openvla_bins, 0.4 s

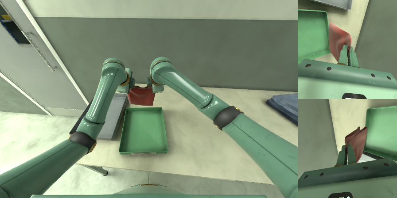R 25 -74 558, -11 13 99, 14 98 -11, 4. L -103 -73 559, 10 12 99, 13 -99 10, 4. Base. Head 0 46. Camera 1450, 0 -70 -72

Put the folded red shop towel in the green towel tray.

135 144 131 128 128 128 5 135 142 130 125 129 129 4 128 128 128 128 128
